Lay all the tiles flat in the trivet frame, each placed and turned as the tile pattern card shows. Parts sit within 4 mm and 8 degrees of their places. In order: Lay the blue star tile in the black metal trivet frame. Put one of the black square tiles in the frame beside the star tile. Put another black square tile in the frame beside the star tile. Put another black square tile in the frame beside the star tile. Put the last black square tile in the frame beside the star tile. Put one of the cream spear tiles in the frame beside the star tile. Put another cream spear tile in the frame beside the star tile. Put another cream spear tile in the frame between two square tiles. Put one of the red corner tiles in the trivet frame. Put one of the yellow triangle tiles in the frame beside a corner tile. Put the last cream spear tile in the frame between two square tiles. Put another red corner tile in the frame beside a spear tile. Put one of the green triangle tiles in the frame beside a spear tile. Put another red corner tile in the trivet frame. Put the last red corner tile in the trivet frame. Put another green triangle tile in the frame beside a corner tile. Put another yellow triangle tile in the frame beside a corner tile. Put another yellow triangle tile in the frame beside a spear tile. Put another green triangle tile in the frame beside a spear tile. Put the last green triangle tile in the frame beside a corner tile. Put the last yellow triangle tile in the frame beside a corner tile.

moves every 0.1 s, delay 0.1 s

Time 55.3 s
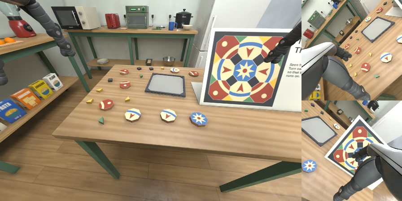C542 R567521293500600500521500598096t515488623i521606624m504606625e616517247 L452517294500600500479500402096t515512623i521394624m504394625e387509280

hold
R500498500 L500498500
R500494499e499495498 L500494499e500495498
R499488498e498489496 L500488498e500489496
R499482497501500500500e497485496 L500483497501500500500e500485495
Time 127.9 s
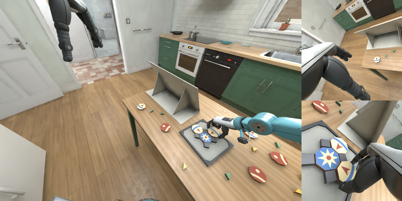C542 R589629324500600500454500589036t515512624i515581625m506545563e625542248 L458519321500600500479500402096t515512623i521394624m504394625e396517296

R500505500
hold
hold
hold
Rt500505500i500494500
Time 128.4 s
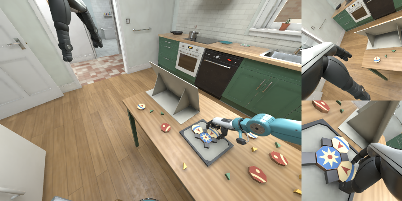C542 R589630324500600500455500589036t515512624i515581625m506545563e625543248 L458519321500600500479500402096t515512623i521394624m504394625e396517296

R501499500t500499500i500499500e501504498
Ri500501500
Rt500499500i500502500
R500497500t500498500i500502500
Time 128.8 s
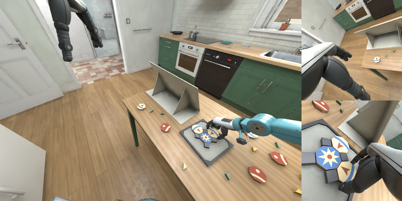C542 R589630324500600500455501589039t515510624i515582626m506545563e625544248 L458519321500600500479500402096t515512623i521394624m504394625e396517297

R500493500t500497500i500503500e502501496
R500486500t500497500i500503500
R502481499i500503500m500499505
R512481500501501500500t500498500i500503500m500499506
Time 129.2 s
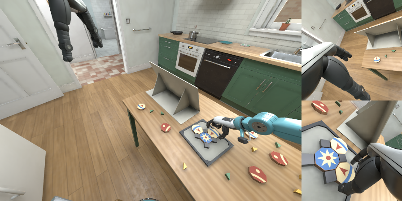C542 R590626324500600500455500589043t515507624i515585626m506545563e626543245 L458519321500600500479500402096t515512623i521394624m504394625e396517296

R526486500500502500500m500500506
R544490500500504500500m500500506
R557493500500505500500m500500505
R565498500500505500500m500500504
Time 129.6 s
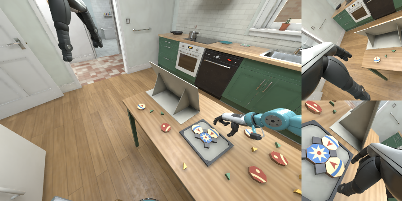C542 R603620324500600500458500591045t515506624i515588626m506544571e629544238 L458519321500600500479500402096t515512623i521394624m504394625e396517296

R568502500500506500500m500500502
R567505500500506500500e500509501
R562507500500505500500e497509508
R549508501500504499500
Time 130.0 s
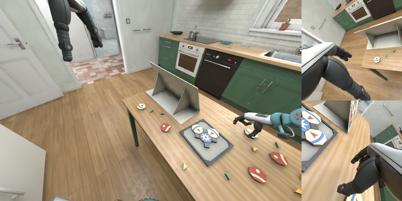C542 R628621324500600500465500594045t515505624i515588626m506544574e629547236 L458519321500600500479500402096t515512623i521394624m504394625e396517297

R535508501500503499500
R522508500
R512507500
hold
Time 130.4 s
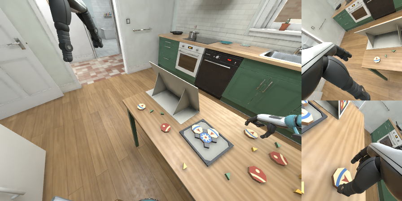C542 R645625323500600500469500595045t515505624i515588626m506544574e627552241 L458520322500600500479500402096t515512623i521394624m504394625e396517296

hold
hold
R501510500500501500500
R502519500
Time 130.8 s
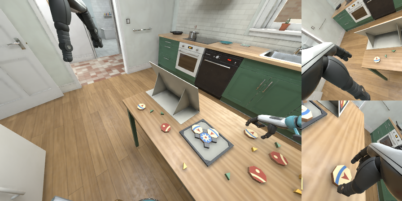C542 R646625324500600500469500595045t515505624i515588626m506544574e627553242 L458519322500600500479500402096t515512623i521394624m504394625e396517297

R501518500
R500511500t500502500i500498500
R499506500t500505500i500496500
hold
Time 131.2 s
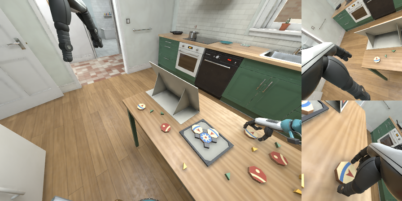C542 R646632323500600500470500595044t515506624i515587626m506544574e626556243 L458519321500600500479500402096t515512623i521394624m504394625e396517296

R500501501t500504500i500496500
Rt500504500i500496500
Rt500504500i500496500
Rt500499500i500499500
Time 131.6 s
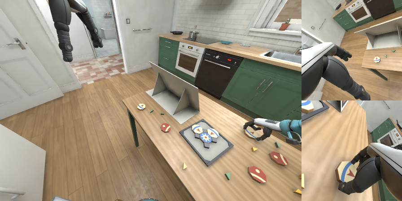C542 R646632324500600500470500595037t515511624i515582626m506544574e626557244 L458519321500600500479500402096t515512623i521394624m504394625e396517297

R500497500t500504500i500496500m500500499
R500494500t501508499i501492499m500500497
R500487499t501511499i501490499
R498481499500499500500m500500497
R491480497500492500500t500511499i501489499m500500497
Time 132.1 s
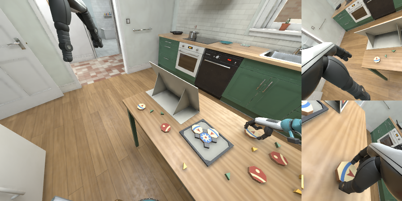C542 R646629323500600500470500595036t515512624i515581625m506544571e627554242 L458519321500600500479500402096t515512623i521394624m504394625e396517296

R481483494500484500500m500500497e504489494
R468487490500475500500m500500497e503491493
R458490487500468500500e502494496
R453492484500463500500m500500497
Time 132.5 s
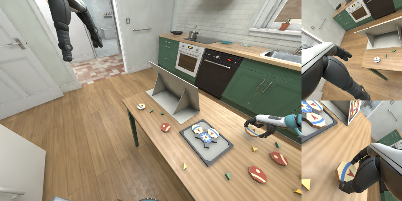C542 R635622320500600500445500583035t515512624i515581625m506544567e628550239 L458519321500600500479500402096t515512623i521394624m504394625e396517296

R451494483499460501500
R449497484499459501500t501511499m500500497
R448499484500459501500
R448501482500459500500e494499516
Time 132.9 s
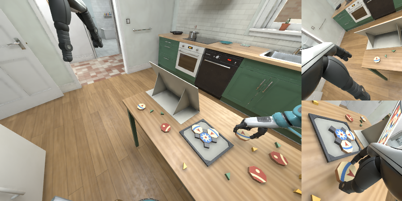C542 R614620314500600500408500540035t515512624i515581625m506544564e627550242 L458519321500600500479500402096t515512623i521394624m504394625e396517296

R450502482499459500500m500501499e491498521
R451504483499460500500
R454507485499464501500
R463509487499471501500
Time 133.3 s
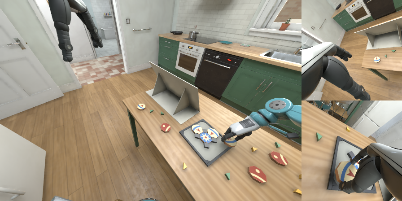C542 R596621308501600501401501489036t515512624i515581625m506545563e625550248 L458519321500600500479500402096t515512623i521394624m504394625e396517296

R473509491500479500500
R484508494500487500500
R491507497499493500500
hold
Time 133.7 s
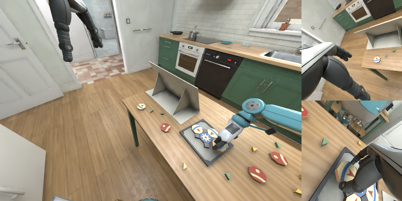C542 R583625304500600500410500456036t515512624i515581625m506545563e620553255 L458520322500600500479500402096t515512623i521394624m504394625e396517297

R499501500
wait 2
R500501500
R500504500
R501506500
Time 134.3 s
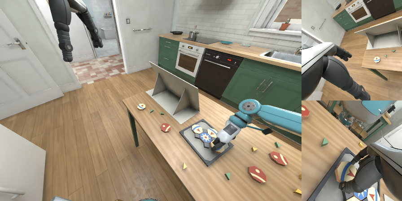C542 R583626304500600500411500455036t515512624i515581625m506545563e620554255 L458519322500600500479500402096t515512623i521394624m504394625e396517297

R500506500
R499505501
R499505502501500500500
R500505502e499499502
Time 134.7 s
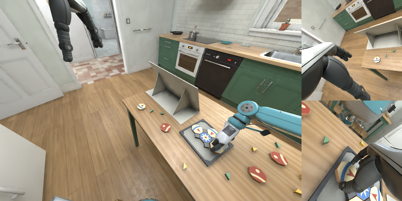C542 R582629304500600500411500455036t515512624i515581625m506545563e619555256 L458519322500600500479500402096t515512623i521394624m504394625e396517297

R500505500
R500503500
hold
hold
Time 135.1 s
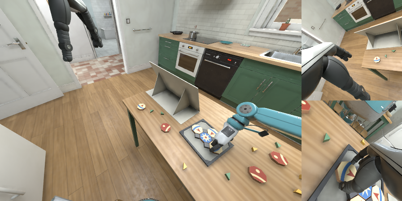C542 R582630304500600500411500455036t515512624i515581625m506545563e619555256 L458519321500600500479500402096t515512623i521394624m504394625e396517296

Rt501510499i500490499
R500499500t501504500i500495500
Rt500499500i500501500
hold
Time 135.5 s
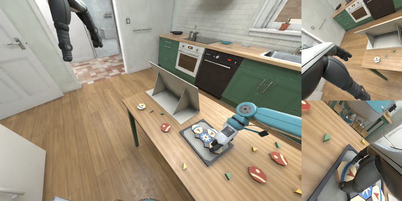C542 R582630304500600500411500455037t516512624i515582625m506545563e619555256 L458519321500600500479500402096t515512623i521394624m504394625e396517296

R500497500t499499500i500502500
R500493500t499498500i500502500
R500487500t500496500i501504500
R500482498500499500500t500497500i500502500m500499504
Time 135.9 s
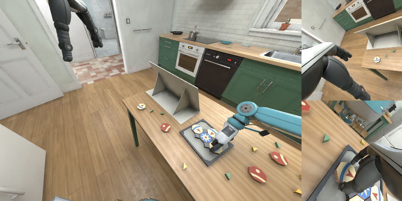C542 R582628304500600500411500455040t515510624i515584625m506545563e620553256 L458519321500600500479500402096t515512623i521394624m504394625e396517296

R502483490500493500500t500497500i500503500m500500506
R503487478500485500500t500498500m500500506
R506491463499476500500m500500506e509491487
R507493452499469500500m500499505e511491482
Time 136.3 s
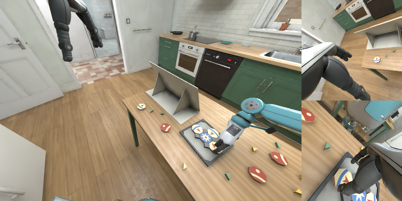C542 R583622298500600501419501442045t515506624i515587625m506544569e623550251 L458519321500600500479500402096t515512623i521394624m504394625e396517296

R509496446499464500500m500499504e512495478
R509498443500462500500e512495476
R509502441499461500500m500500501e511496476
R509504440499461500500
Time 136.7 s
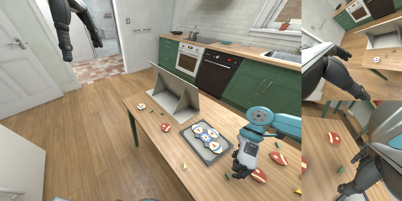C542 R586620274500600501459501409045t515506624i515588625m506543574e628547241 L458519321500600500479500402096t515512623i521394624m504394625e396517296

R508506442499462500500
R508507446499465500500
R506508457499472500500
R504508468499480499500
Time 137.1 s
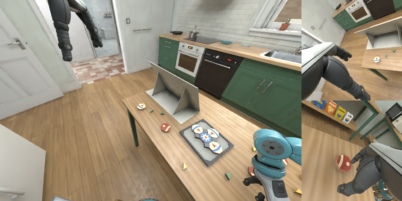C542 R589622251500600501511501401045t515506624i515588625m506543574e631549230 L458519321500600500479500402096t515512623i521394624m504394625e396517297

R503507481499488499500
R502505490499494500500
R501503496
R500501499500499500500
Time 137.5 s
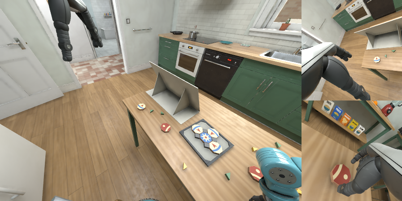C542 R590625244500600500526500403045t515506624i515588625m506543574e631550228 L458519321500600500479500402096t515512623i521394624m504394625e396517296

hold
hold
R500510500
R500519500
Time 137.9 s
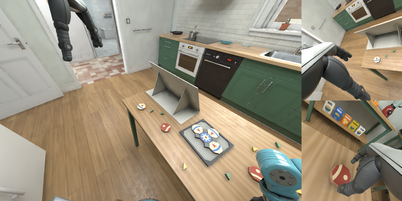C542 R590626244500600500527500404045t515506624i515588625m506543574e631550229 L458519321500600500479500402096t515512623i521394624m504394625e396517297

R500517500
R500510500t500503500i500497500
R500506500t500505500i500495500
R500503500i500495500
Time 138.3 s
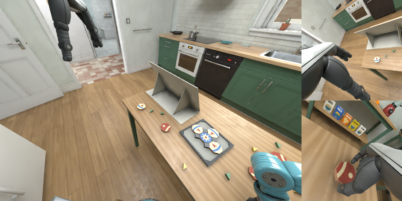C542 R590632244500600500527500404043t515507624i515586625m506543574e630553230 L458519321500600500479500402096t515512623i521394624m504394625e396517296

Rt500504500i500495500
Rt500499500i500495500
R500500500i500499500
Rt500504500i500497500
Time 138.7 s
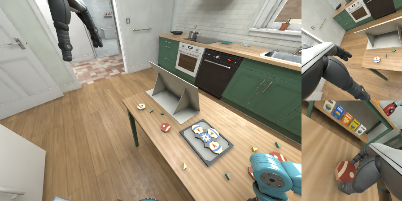C542 R590632244500600500527500404038t515509624i515581625m506543574e630553230 L458519321500600500479500402096t515512623i521394624m504394625e396517297

Rt500509500i500493500m500500497
Rt501512499i501490499
R500497500m500500497
R500493500t501512499i501489498m500500497
R500486500m500500497
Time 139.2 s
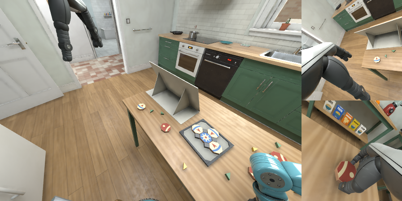C542 R590632244500600500527500404036t515511624i516580625m506543571e630552230 L458519321500600500479500402096t515512623i521394624m504394625e396517296

R500481502500501500500t500511499m500500497e502489497
R499480512500508500500i501489499m500500497
R498483525500516500500
R496486541500527500500m500500497
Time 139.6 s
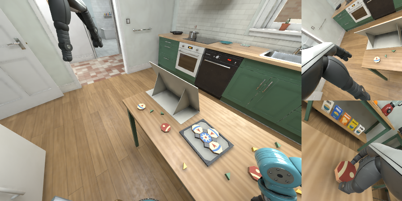C542 R590624247500600500519500402036t515511624i516580625m506544567e631548231 L458519321500600500479500402096t515512623i521394624m504394625e396517297

R494488554500535500500
R493491561500540500500
R494494564500542500500m500501498
R494496565500542500500e489500527
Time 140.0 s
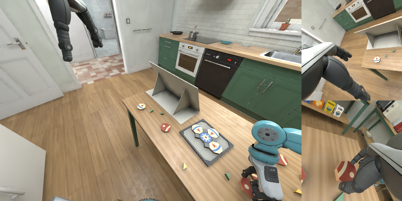C542 R588619270500600500468500405036t515511624i516580625m506544564e628548242 L458519321500600500479500402096t515512623i521394624m504394625e396517296

R494497566501543500500e488500527
R494499566501543500500e487502525
R494501566501543500500e486505524
R493503565501543500500e485506523
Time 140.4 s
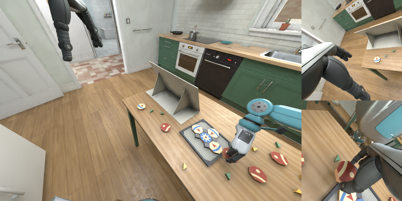C542 R586618298500600499418499443036t515511624i516580625m506545563e622549253 L458519321500600500479500402096t515512623i521394624m504394625e396516296

R493506564501543499500e484507522
R494508562501541499500e483508521
R494510558501538499500e482508521
R495511546501531499500
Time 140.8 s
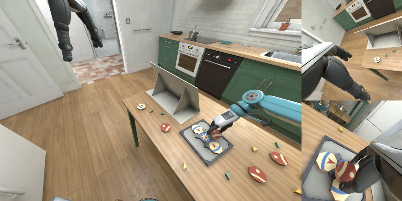C542 R584621325500600499400500500036t515511624i516580625m506545563e614552264 L458519321500600500479500402096t515512623i521394624m504394625e396517297

R497511533501523499500
R499510520501514500500
R500509510501507500500
R500505504501503499500
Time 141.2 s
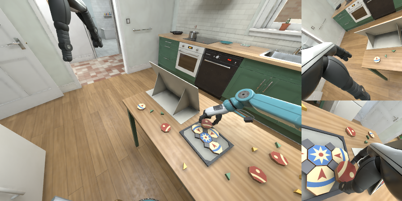C542 R583625338499600499404499530036t515511624i516580625m506545563e610555268 L458519321500600500479500402096t515512623i521394624m504394625e396517297

R500502501
hold
hold
hold
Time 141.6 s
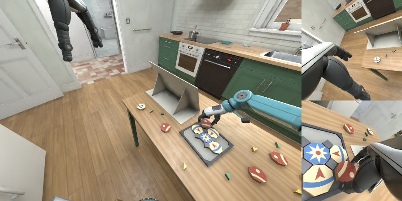C542 R583626338500600500405500531036t515511624i516580625m506545563e610555267 L458519321500600500479500402096t515512623i521394624m504394625e396517296

hold
R500502500
R500504501
R500506501
R500506500
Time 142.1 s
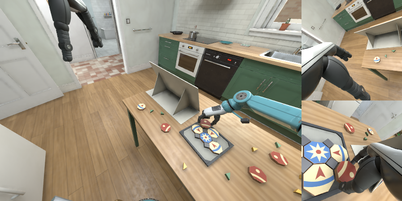C542 R583627339500600500405500531036t515511624i516580625m506545563e609556268 L458519321500600500479500402096t515512623i521394624m504394625e396517296

R500505499
R499504498
R499504499
R500503500
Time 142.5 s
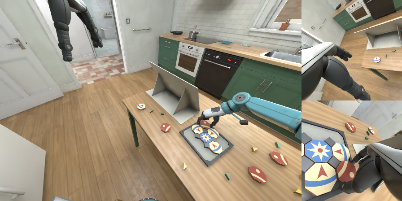C542 R582629338500600500405500531036t515511624i516580625m506545563e609557268 L458519321500600500479500402096t515512623i521394624m504394625e396517297

hold
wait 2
Rt501505500i500494500
R500499500t499500500i500499500
Rt500499500i500501500
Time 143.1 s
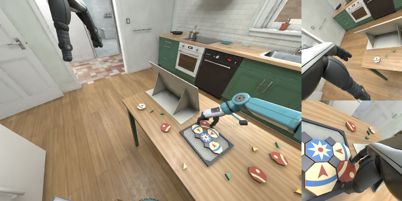C542 R582630338500600500405500531037t515511624i515581625m506545563e609558268 L458519321500600500479500402096t515512623i521394624m504394625e396517296

Rt500499500i500502500
R500497500t500498500i500502500
R500493500t500497500i500502500
R500488500i500504500m500499503
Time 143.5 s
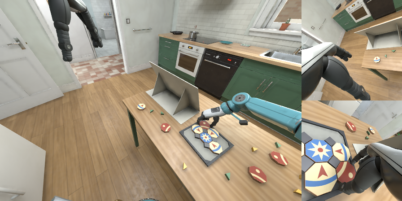C542 R583629338500600500405500531040t515509624i515583625m506545563e610557268 L458519321500600500479500402096t515512623i521394624m504394625e396517296

R498484498t500504500i500497500m500499511
R492484491500499500500t500510500i500490500e510486492
R484487481500496500500t500512500i500488500e514486488
R474490469500494501500t500511500i499488500e517487483
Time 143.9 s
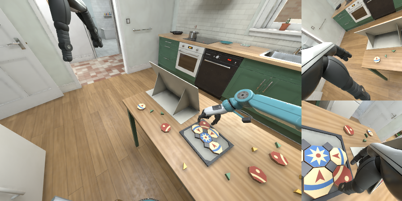C542 R580623336500600500405500530032t515514624i515578625m506543573e614552264 L458519321500600500479500402096t515512623i521394624m504394625e396517296

R466493459500492501500t500509500i499495500m500500501
R461495453500490500500t500508500i500495500
R458498450499490500500t501500500i501496500
R457501449499490501500t501503499i501491499m500500498e507494491
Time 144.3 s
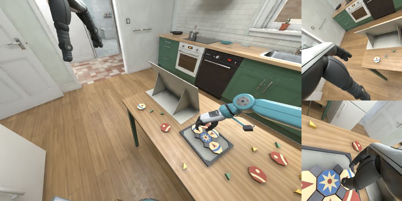C542 R565620319501600501402501518017t515525624i515569625m506543574e620548257 L458519321500600500479500402096t515512623i521394624m504394625e396517297

R457503449499490501500t500499500i500499500m500501500e503494496
R459506451500490500500t500505499i500498499e500497500
R462507455500490500500t500501500i500502500m500500501e498499504
R470508463499492501500t500501500i500498500e495503507
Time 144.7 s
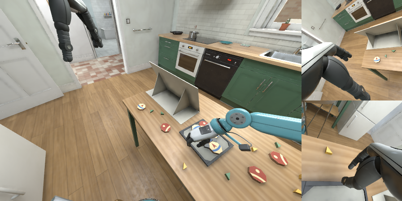C542 R547622298501600501400501504013t515526624i516565625m506544574e620547257 L458520322500600500479500402096t515512623i521394624m504394625e396517297

R478507474499495501500t500504499i500495499m500500498e495503507
R487507484499497501500t501508498i501491498m500500497
R493506492500498500500t500499501i500503501m500500501
R498504497500499500500i499506501m500500502
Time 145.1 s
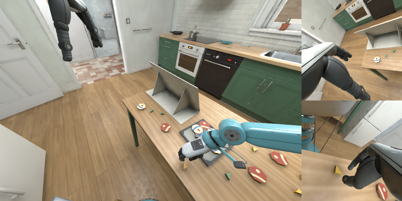C542 R539624288500600500400500497005t516532623i516560624m506544572e618547259 L458519321500600500479500402096t515512623i521394624m504394625e396516297

R499501499
hold
hold
R501510497
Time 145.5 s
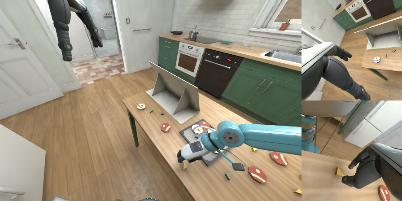C542 R538625287500600500400500496014t515527625i515566625m506544574e618548259 L458519321500600500479500402096t515512623i521394624m504394625e396517297

R501519493
R500517494
R500510498t500505500i500499501
R500506500t500507500i500497501
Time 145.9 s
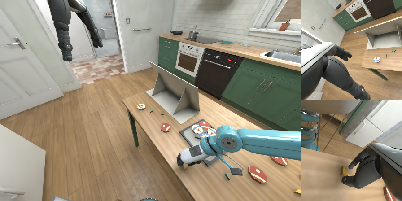C542 R538630285500600500400500496014t515526625i515566625m506544574e618551259 L458519321500600500479500402096t515512623i521394624m504394625e396517297

Ri500495500
R500501500t500506500i501493500
Rt500505500i501493500
Rt500505500i501494500
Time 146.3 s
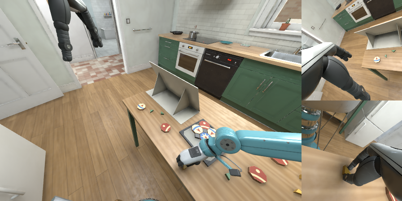C542 R538632286500600500400500496003t515534625i516561626m506544574e618552259 L458519321500600500479500402096t515512623i521394624m504394625e396517297

Rt500502499i500497499
Rt500505498i500494498
Rt500509497i501491497m500500497
Rt501511497i502490497
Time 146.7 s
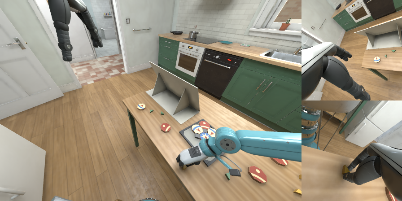C542 R538632286500600500400500496000t515536625i516558626m506544574e618552259 L458519321500600500479500402096t515512623i521394624m504394625e396517296

Rm500500497
R500497500i502490497m500500497
R500493500m500500497
R500486500t501510497i501489496m500500497
